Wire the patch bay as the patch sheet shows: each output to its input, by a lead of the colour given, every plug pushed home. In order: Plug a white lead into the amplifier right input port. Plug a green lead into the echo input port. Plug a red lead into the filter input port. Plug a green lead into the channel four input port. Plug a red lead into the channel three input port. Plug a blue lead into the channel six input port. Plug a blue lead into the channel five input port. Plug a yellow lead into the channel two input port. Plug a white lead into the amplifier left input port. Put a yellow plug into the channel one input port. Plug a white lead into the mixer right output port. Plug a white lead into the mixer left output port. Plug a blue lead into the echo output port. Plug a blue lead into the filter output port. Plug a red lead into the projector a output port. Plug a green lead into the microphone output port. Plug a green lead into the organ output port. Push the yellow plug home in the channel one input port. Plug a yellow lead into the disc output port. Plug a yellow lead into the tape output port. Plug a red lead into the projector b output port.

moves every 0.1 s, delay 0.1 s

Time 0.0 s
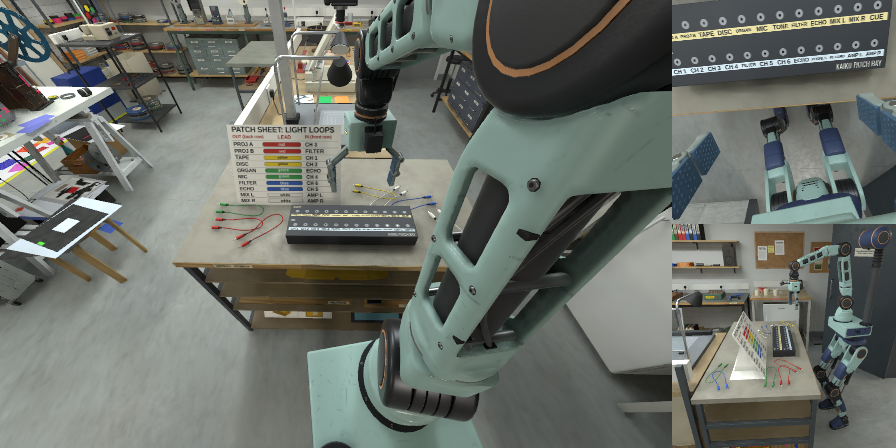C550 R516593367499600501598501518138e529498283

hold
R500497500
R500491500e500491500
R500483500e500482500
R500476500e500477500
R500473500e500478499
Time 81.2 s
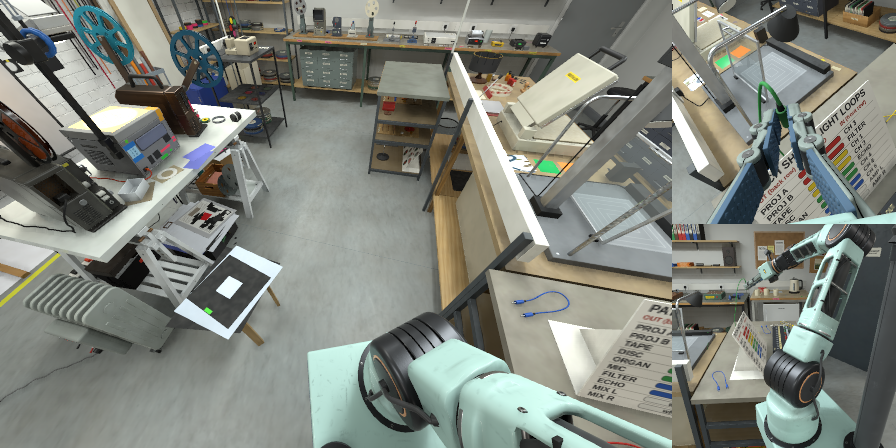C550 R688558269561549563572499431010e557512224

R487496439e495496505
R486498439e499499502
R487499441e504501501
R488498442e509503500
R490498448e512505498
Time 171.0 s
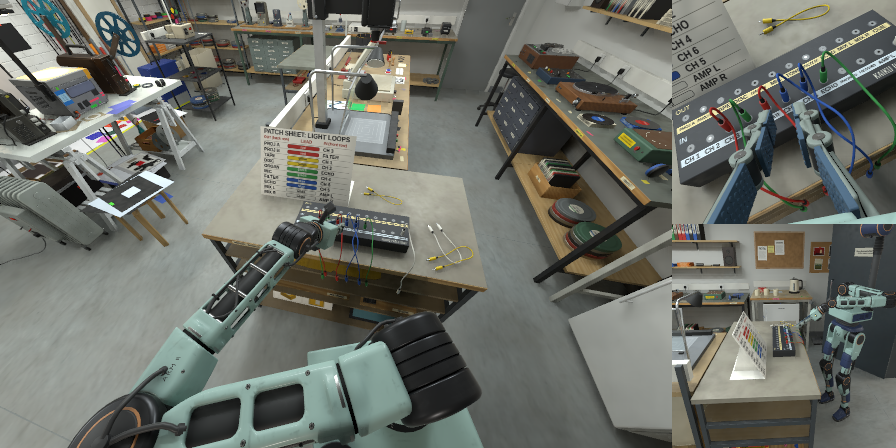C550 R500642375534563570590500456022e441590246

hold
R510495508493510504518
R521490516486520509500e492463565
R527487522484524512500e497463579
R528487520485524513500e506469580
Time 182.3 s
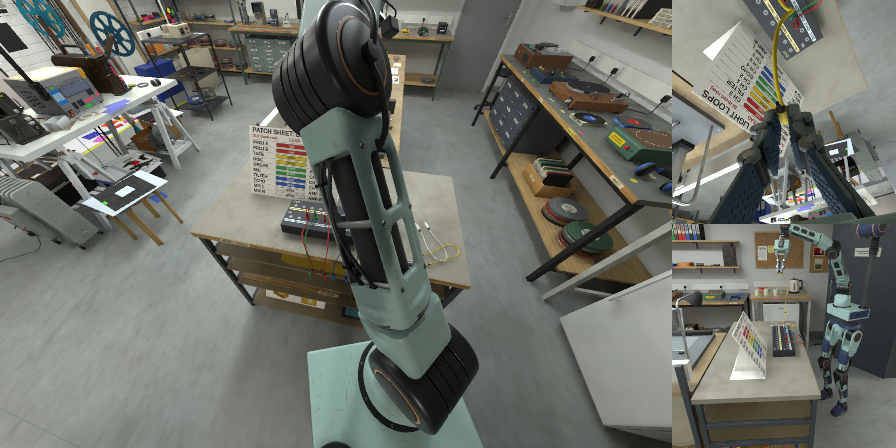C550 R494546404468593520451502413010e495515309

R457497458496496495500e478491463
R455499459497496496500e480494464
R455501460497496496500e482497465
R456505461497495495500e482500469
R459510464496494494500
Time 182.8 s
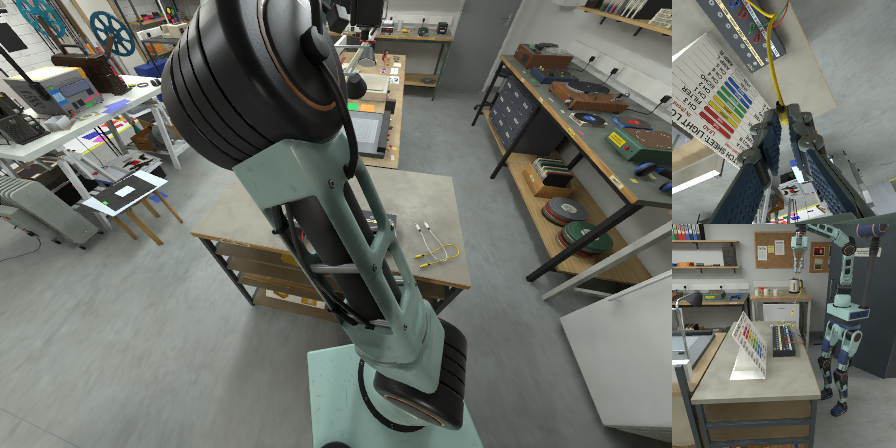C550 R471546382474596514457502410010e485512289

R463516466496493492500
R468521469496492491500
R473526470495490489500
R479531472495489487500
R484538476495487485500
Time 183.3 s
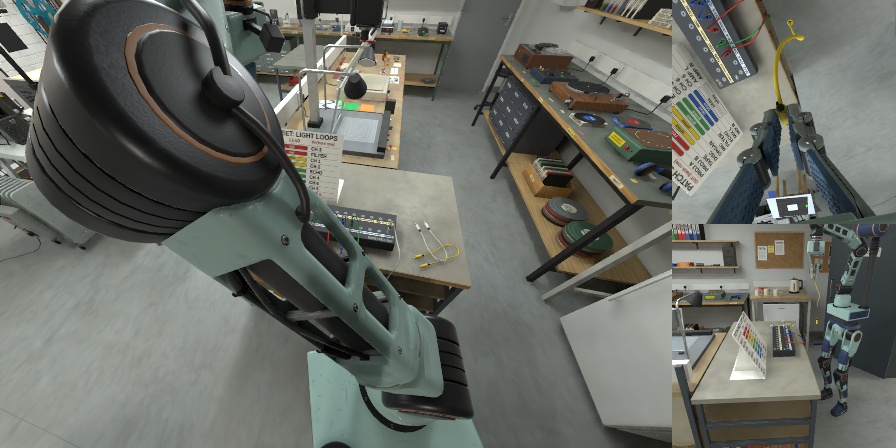C550 R453556365490599504472501404010e475516279

R487543477496486483500e472522488
R491549480497485480500e469526486
R495554483498483479500e469528483
R499557485499482478500
R500557487501482478500
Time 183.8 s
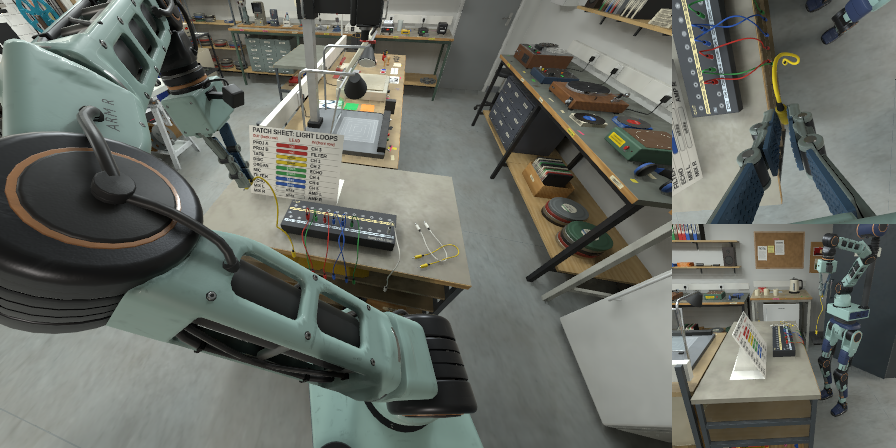C550 R448583354525597501501500400010e459530270

R500556488503482478500
R500554490504482479500
R501551494505483481500e479541470
R502548500505483484500e483540473
R503543507505484487500e487536478
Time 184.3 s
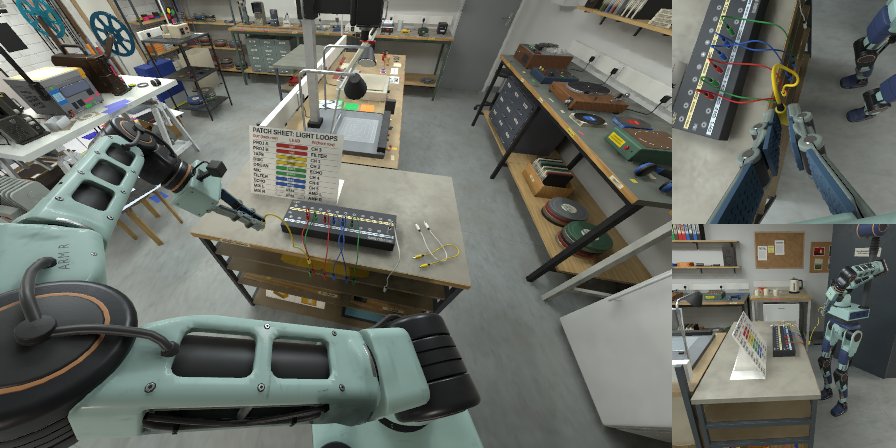C550 R449612349557580520533500406010e447551256

R505538513505484489500
R506533519505485491500
R507529525505486493500
R506524531503487496500
R507521537502487498500
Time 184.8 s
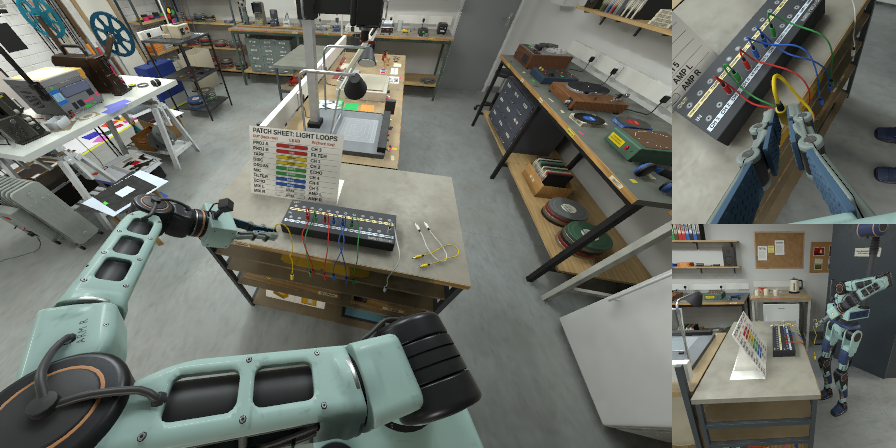C550 R452631359562566543558499418010e443565251

R508517542501487499500
R510514545501487500500
R510513545501487501500
R509513542500487501500
R508514537500488501500
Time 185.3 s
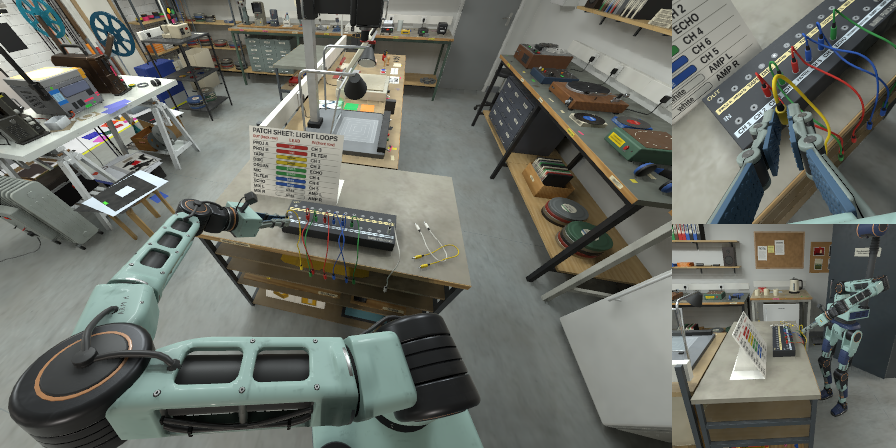C550 R456640382552564557575498434010e441567262

R507515535500488501500
R506516529500490501500
R505515524501491501500
R504515519501492501500
R503514515500493501500
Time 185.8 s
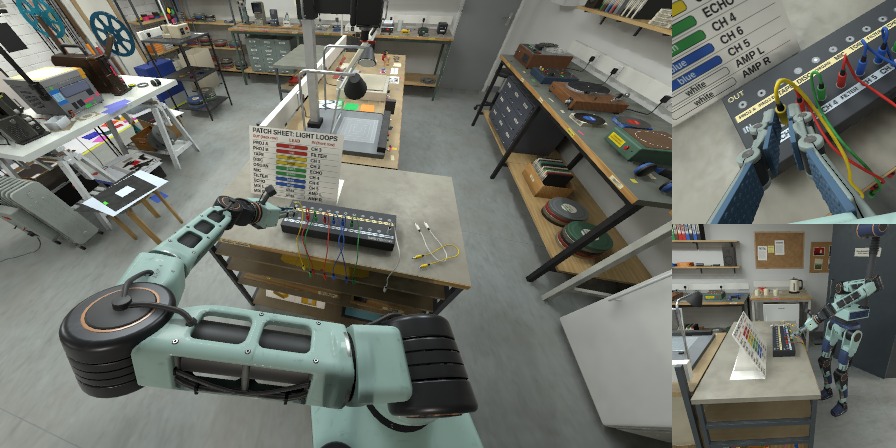C550 R460648398540564566586498449010e441567273

R502512510500495501500
R501511506500496501500
R500508503
R500507501
R500505500
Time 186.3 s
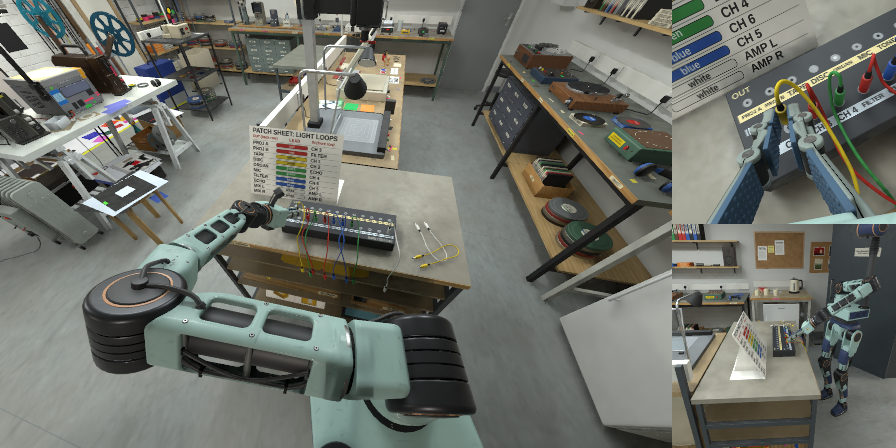C550 R460654402534564568590499456010e441568276

R500503500
hold
hold
hold
hold
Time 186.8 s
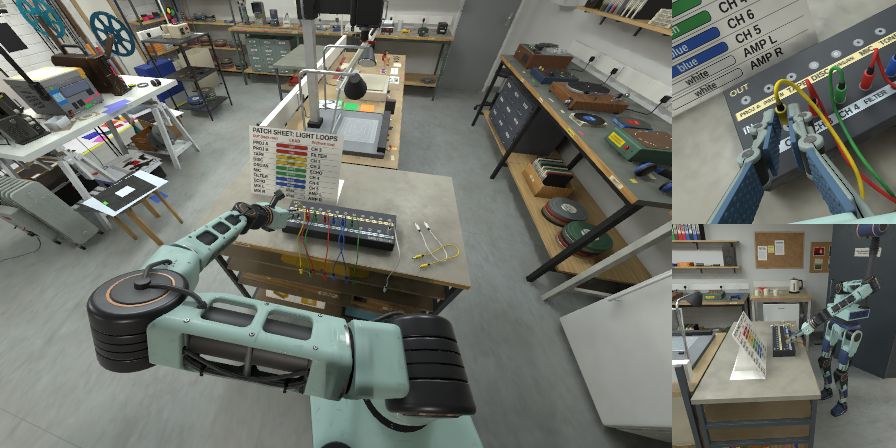C550 R460656402534565568590499456010e441569276

hold
hold
hold
R500501500502500498500
R500503500503500497500
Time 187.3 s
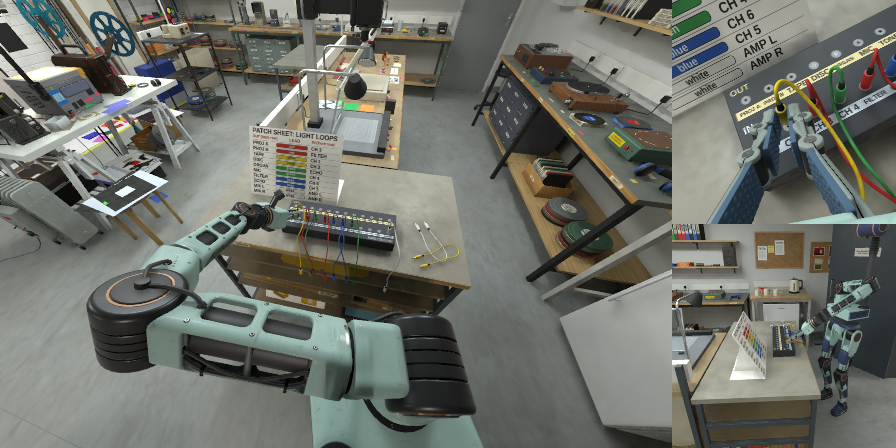C550 R460655402534564569590499456010e441570276

R500504499503500497500
R500504500
R500506500
R500507500
R500505500
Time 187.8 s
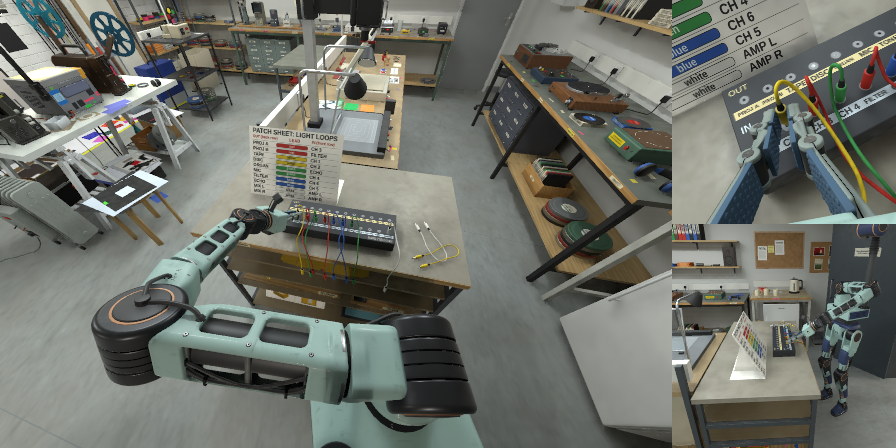C550 R460658402536561571590498456010e440576274

R500503499499500500500
hold
hold
hold
R501506499
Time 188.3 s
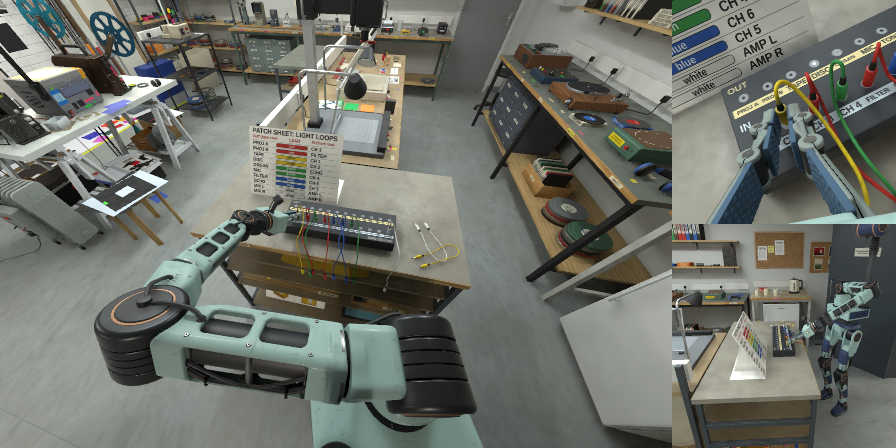C550 R460658402536561571590498456010e440576274

R501511499
R501514499
R501515499
R501513499
hold
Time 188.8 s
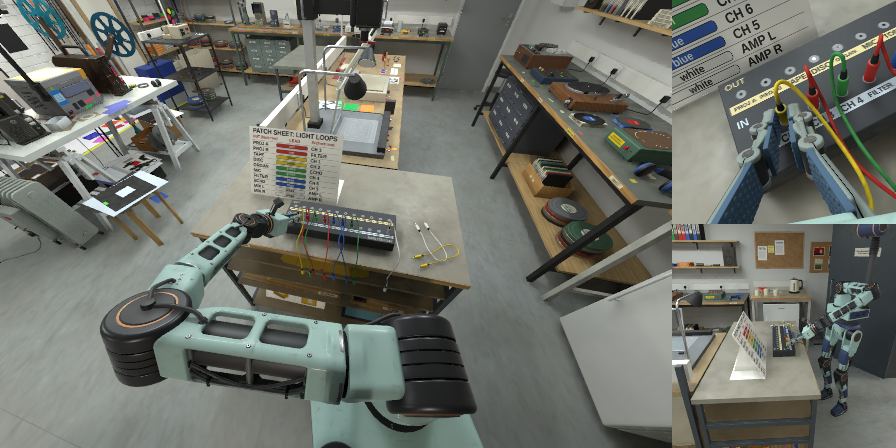C549 R460661403536559572590498456010e439579274

R501511499
hold
R501510499
R501505499
R501501500
R501500500
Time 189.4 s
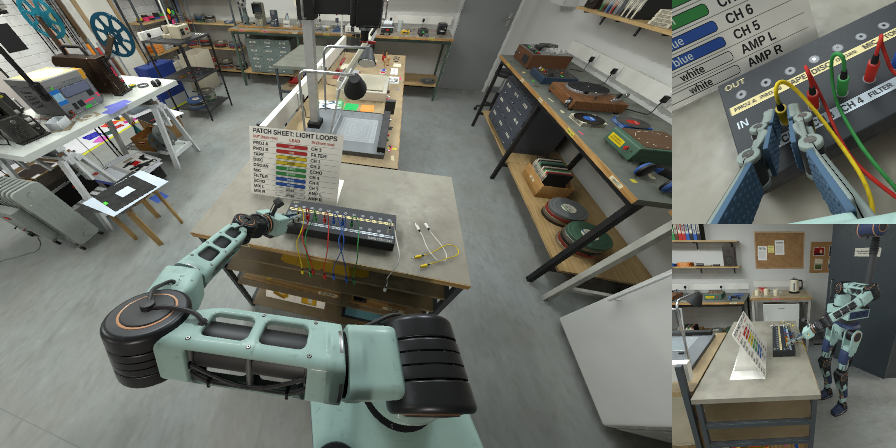C550 R460661402536560571590498456010e440578274

R501500499499500501514
R501500499499500500511
hold
hold
R499499499
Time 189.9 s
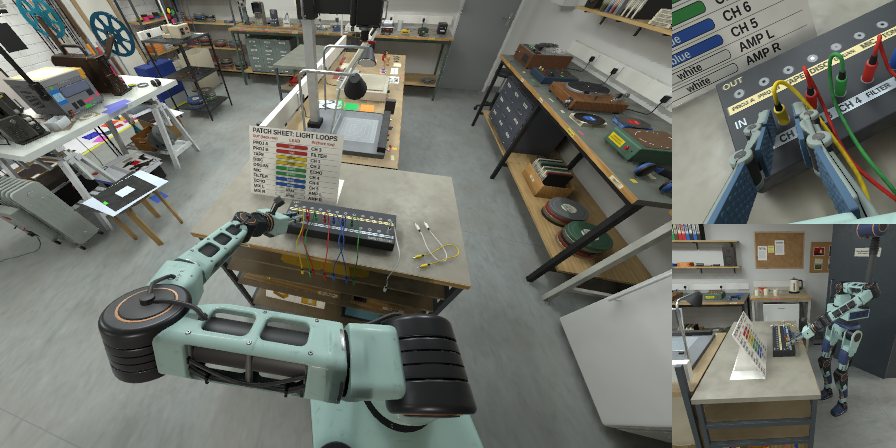C550 R460661402536561570590498456022e440577275

R496492493
R492483485
R488476478
R486471474e502486469
R485467471
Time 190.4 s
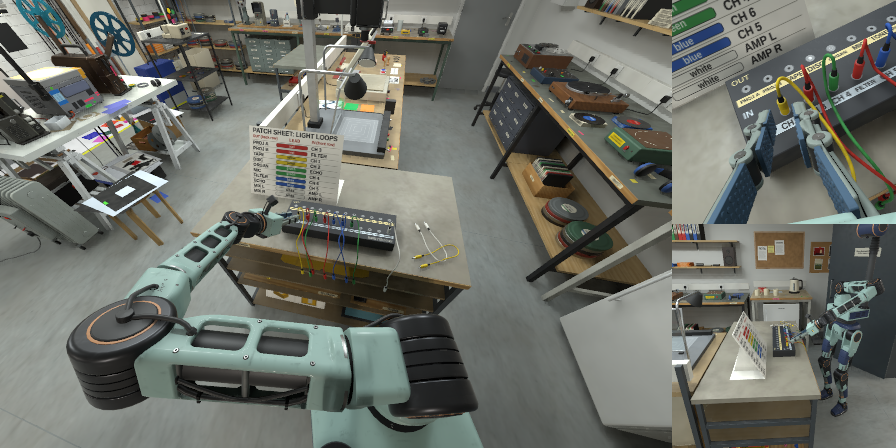C550 R456651393536561570590498456022e440570264

R486469472
R491481482
hold
R500500501
hold
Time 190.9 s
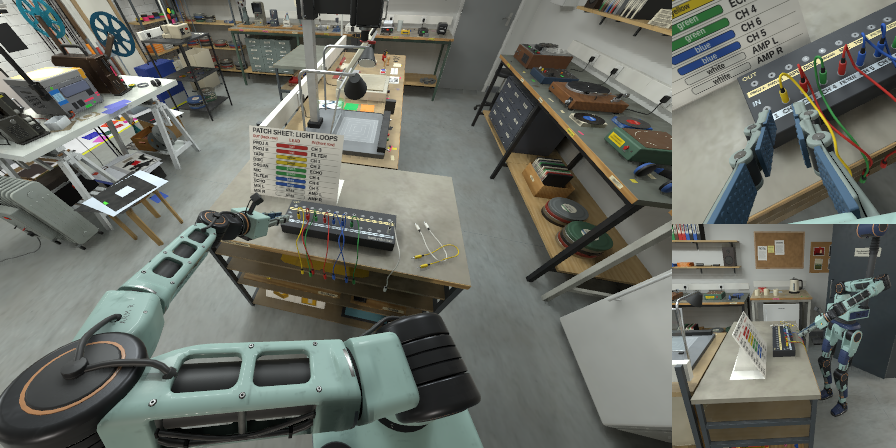C550 R452642385536561570590498456022e442566256

hold
hold
R500501500490500506500
R500502499480501511500
R501500500475501514500
R499500499474500514500
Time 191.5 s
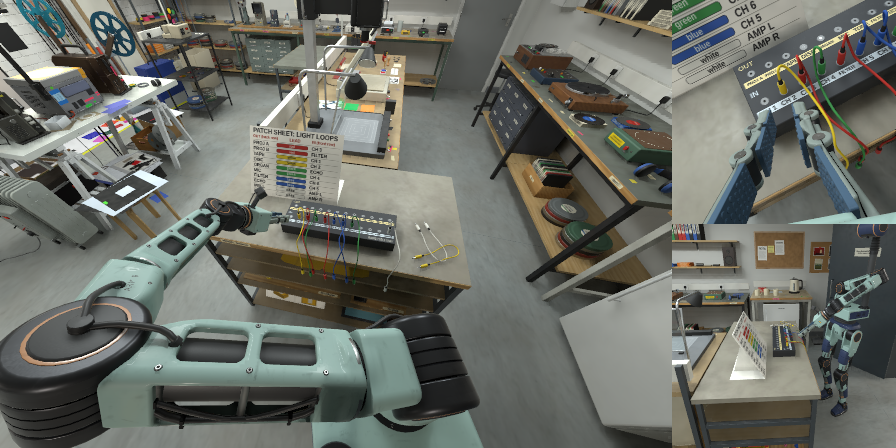C550 R452643385530577557590498456022e448546271

R498500498475500514500
R498500499477500513500
R499499499485500509500
R499499500
hold
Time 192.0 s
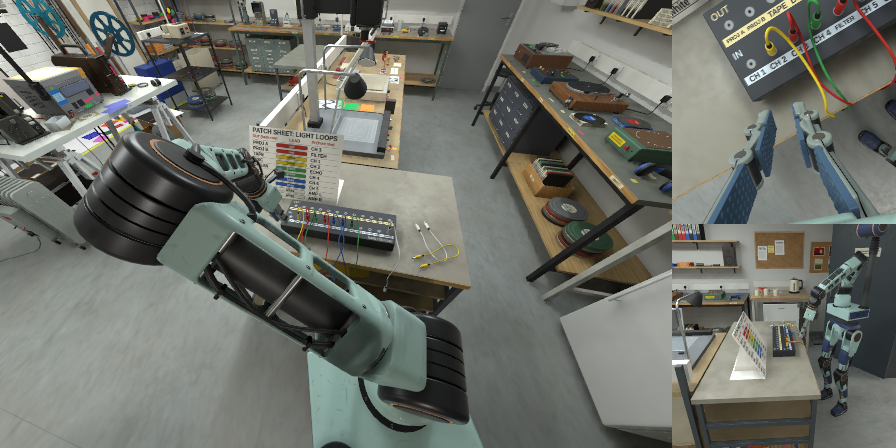C550 R451643384512596525590500456022e461533292

hold
B499500500
R501500500 B491499500
B477498500
B461497500
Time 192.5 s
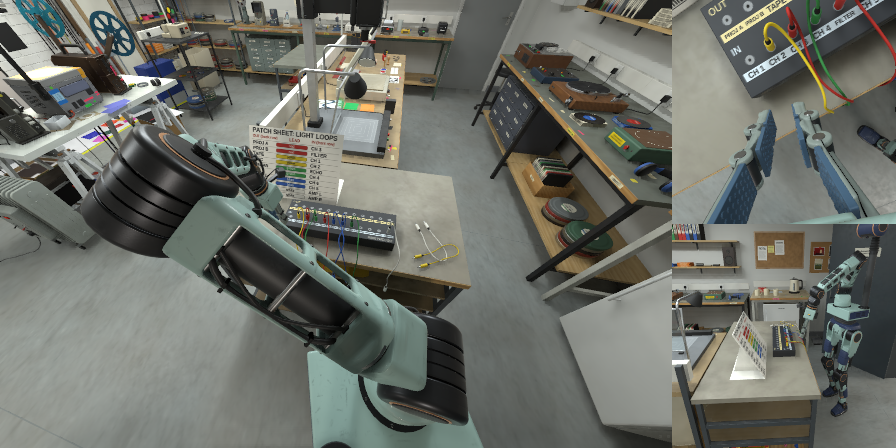C550 R451643384512596525590500456022e462533290

B451496500
B447495500
B453495500
B464497500
B478498499
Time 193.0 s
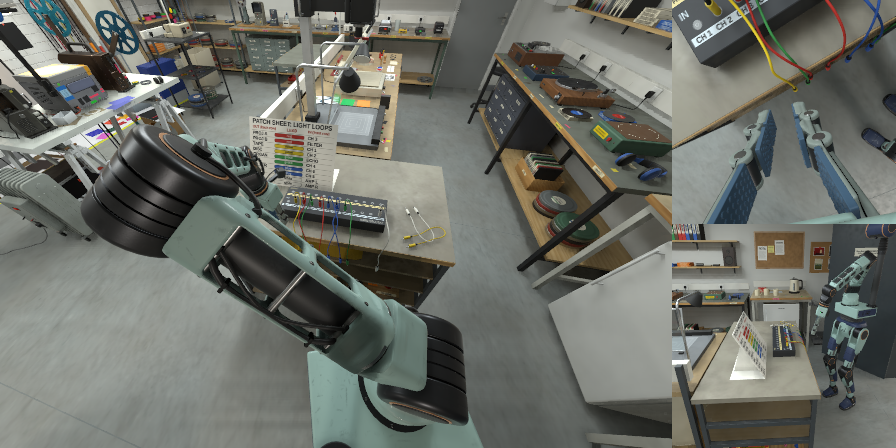C549 R451643384512596525590501456022e462532291

hold
hold
hold
hold
hold
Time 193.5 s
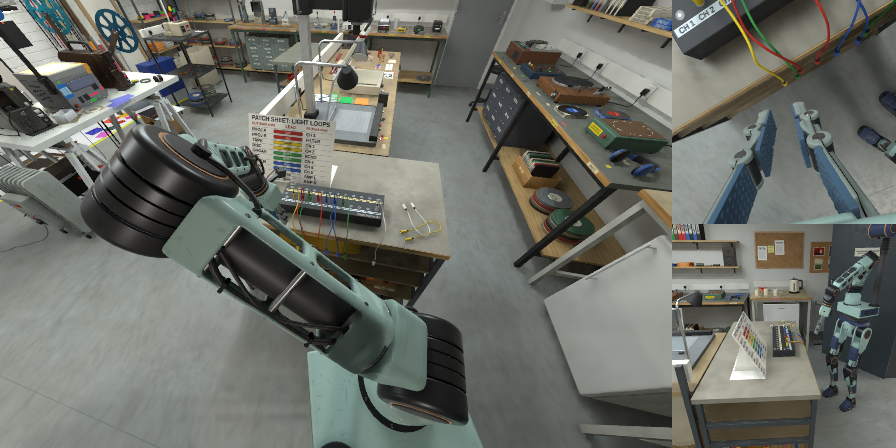C550 R451643384512596525590500456022e462532292

hold
R521495506496512503518
R543489513492524505500
R553486517491528507500
R552487517492529508500
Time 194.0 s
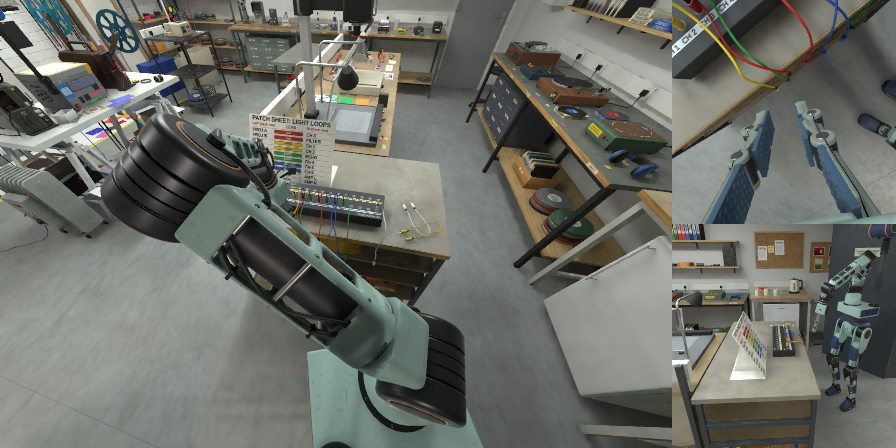C550 R463640388512598515577501437038e467531301

R551487516493529509500
R550488516494528510500e525498530
R551488516495528510500
R550488516496528510500
R552488517497528511500
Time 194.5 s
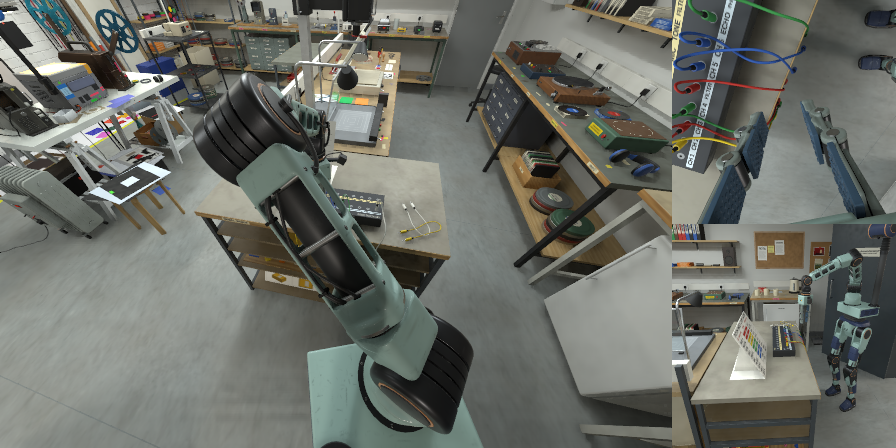C550 R491633397498600500533501406039e482529317

R551491517498528511500
R551496518500528511500
R550501518501528511500e530504522
R552505518502529511500e530506521
R551509518503528510500e530506519
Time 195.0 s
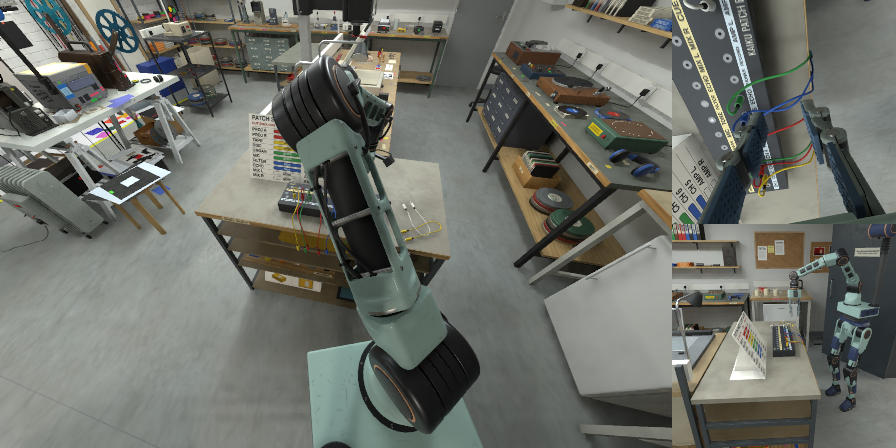C550 R518631406477597505481501402039e500530330

R551514518505528510500e531507518
R550517518506528510500e530508516
R549519517507528509500e528509514
R550520518508529508500
R551520518509529507500
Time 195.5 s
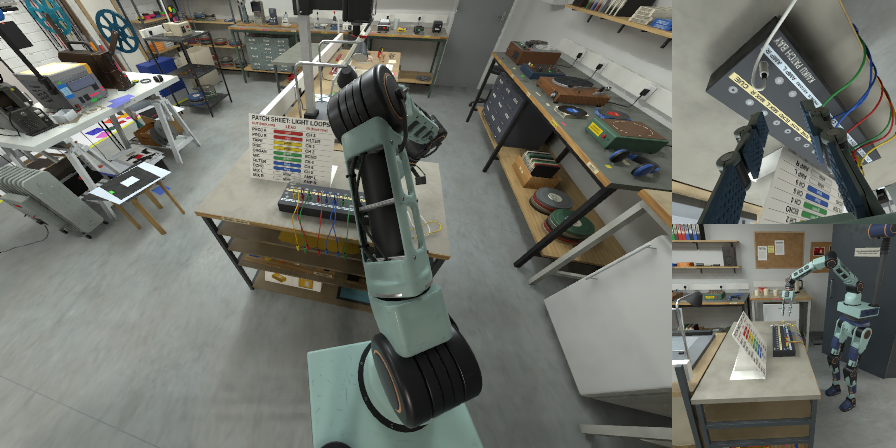C550 R546639416468590529433501425040e516535339

R550520518509528506500
R548522516509526505500e520513511
R543523514509524503500e516515511
R538525513508521502500e514517510
R533526511507518501500e513519510
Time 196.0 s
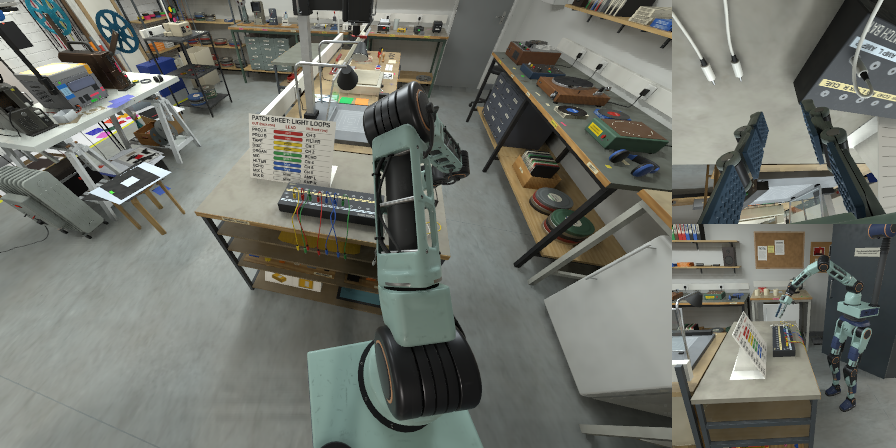C550 R572651424480581556406501466040e528543346

R521531508505512500500e509521511
R509533504503506500500e505522511
R501522501e502514506
R499508500
R498500500500500499500
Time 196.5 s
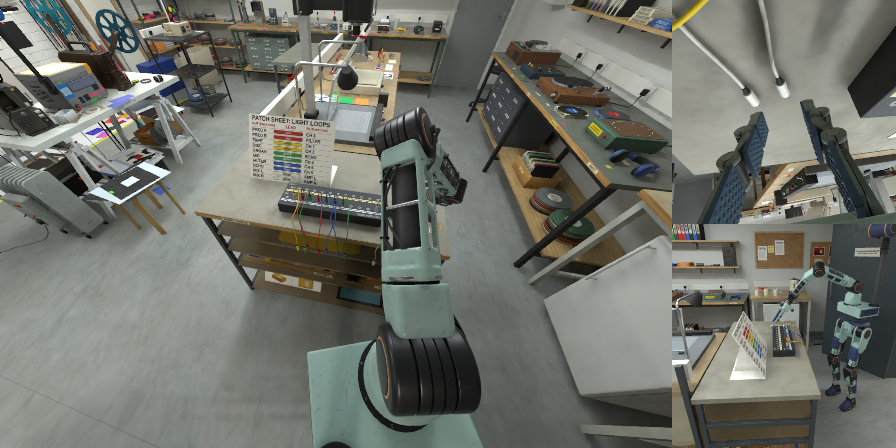C550 R580665427488577563402501480040e532552349

hold
hold
hold
hold
R499507503500499500487
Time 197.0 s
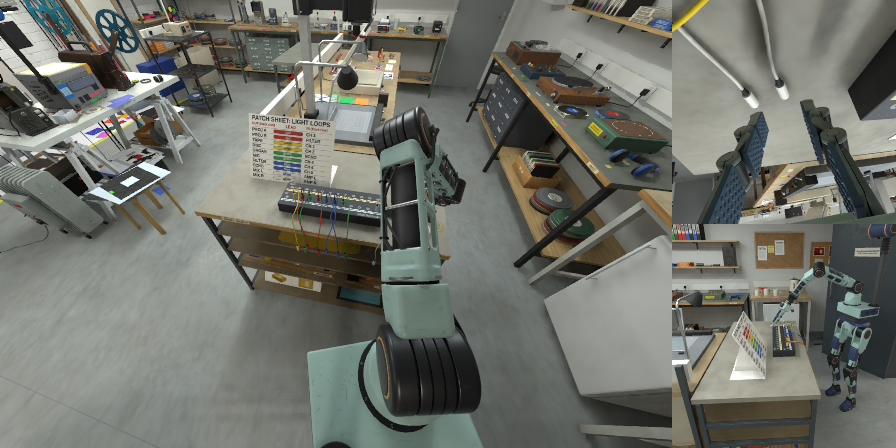C550 R580664427489577563402502480040e531551350

R498515505500498500500
R499518504
R499516503500499500500
R499512502500499500500
R499511500
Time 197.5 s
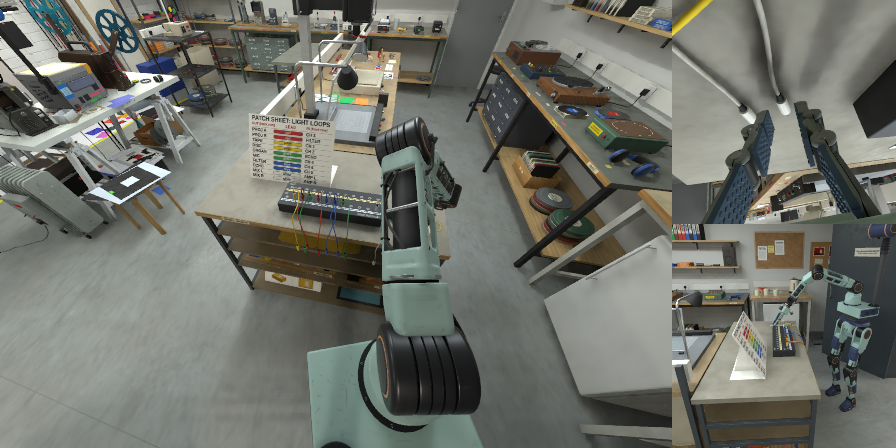C550 R579672429487577563403501478027e534558352

R500506500
hold
hold
R500500500500500500473
hold
hold
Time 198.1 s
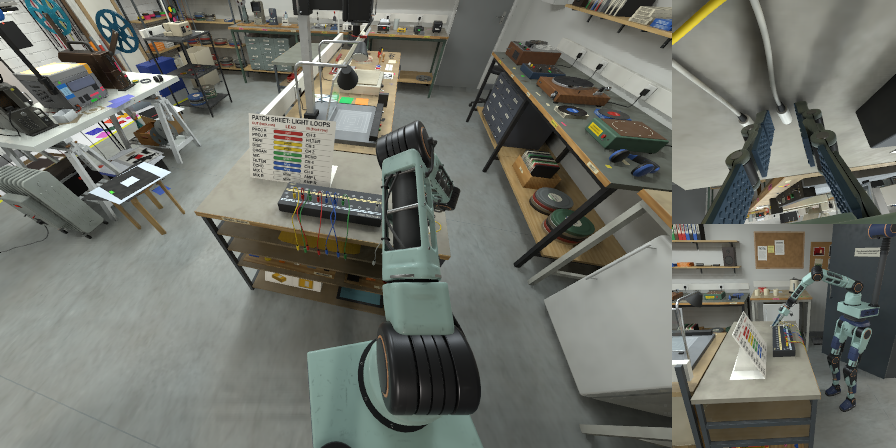C550 R579674429487577563403501478023e534559352

hold
hold
hold
hold
hold
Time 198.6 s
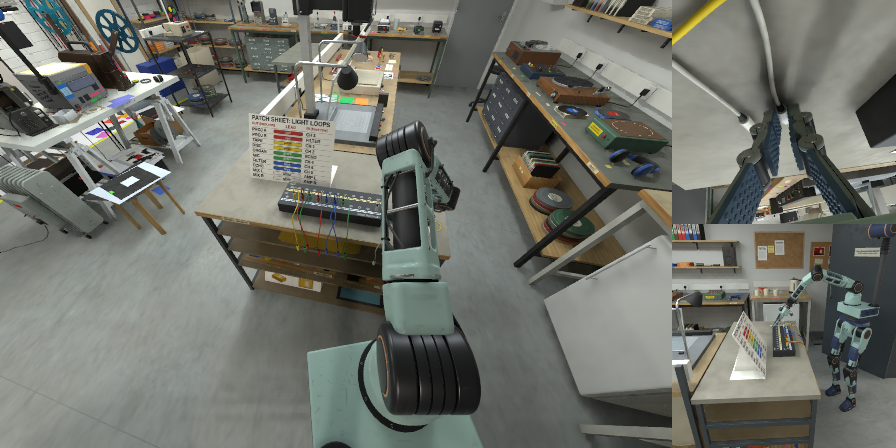C550 R579674429487577563403501478010e534559352

R500496500
R500491500
R500483499499499500500e495490497
R499476498498498500500
R497467497495495499500
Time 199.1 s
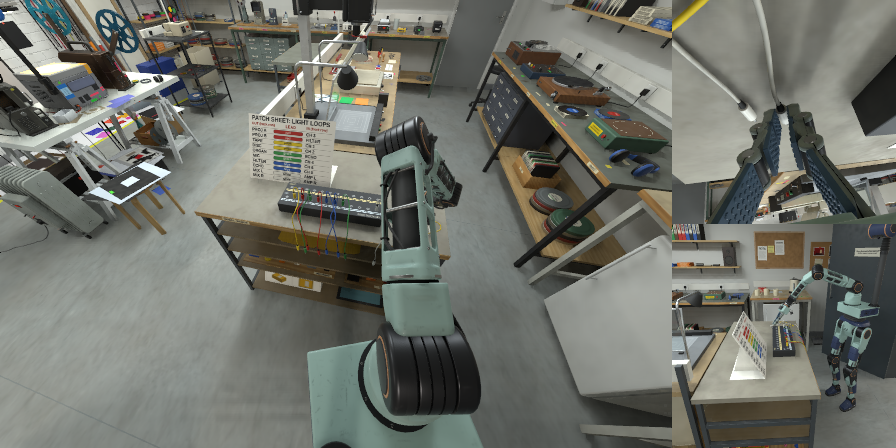C550 R579667429486578561403501476010e532554351

R496460496492491498500
R495457494488488496500e491480491
R495456493485485495500e489488494
R494456492483483493500e490493496
R495457490483482491500e492496498
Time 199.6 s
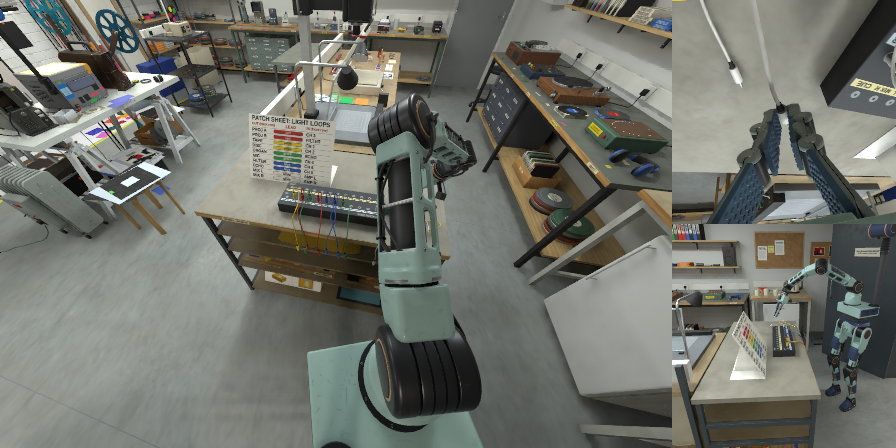C550 R576644425482590539411502454010e528545346

R495457489484481490500e493498499
R494457490484481489500e494500500
R493457491484481488500e494501501
R493457491485481487500e494501501
R494457491487481487500e493500500
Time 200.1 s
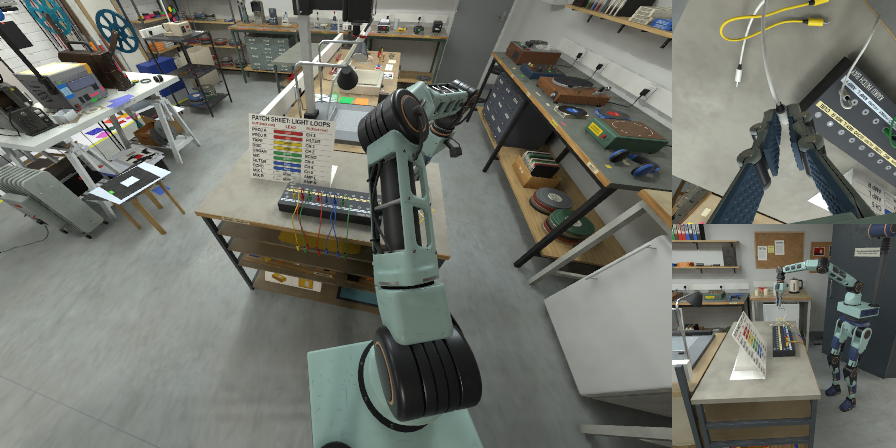C550 R573621420495600507433502426010e523544346

R494457490488481486500
R495456490488481485500
R494457491489482484500
R495457492491482483500
R494456492492481482500
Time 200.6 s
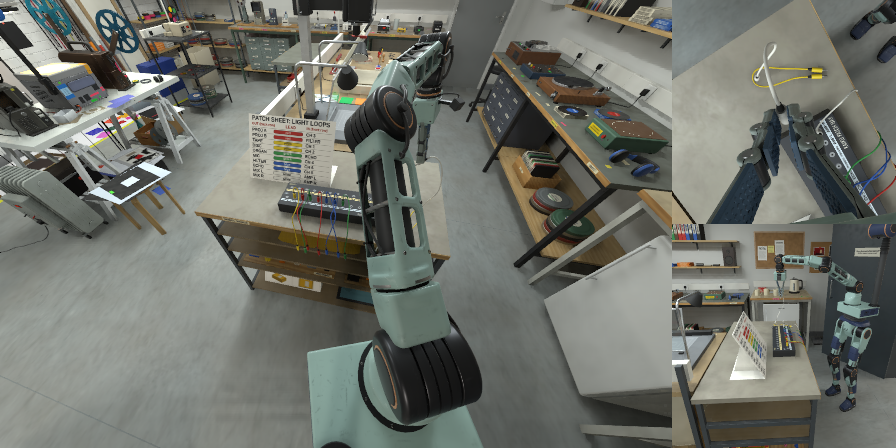C550 R570597415524597491462501408010e516541343

R494456492494481482500
R495460492495483483500
R496465493496486485500e469494484
R497472495497489487500e474496486
R497481497498492491500e482496489
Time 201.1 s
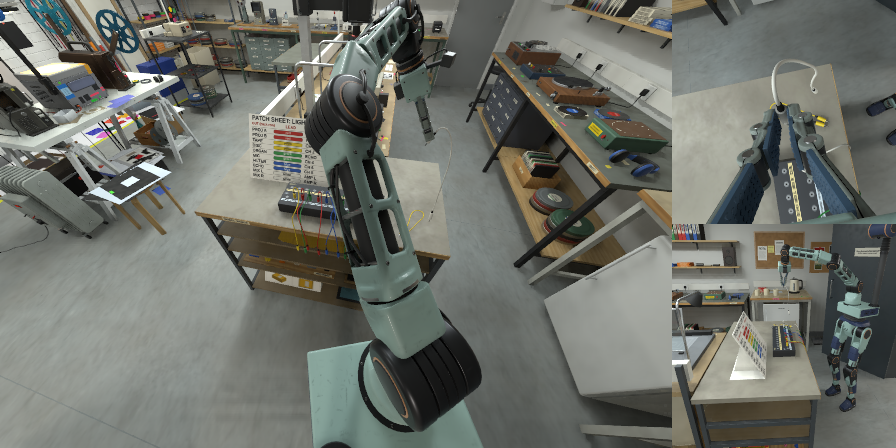C550 R568577412553584495491500400010e500536335

R498489499499495495500
R500495500
hold
hold
hold
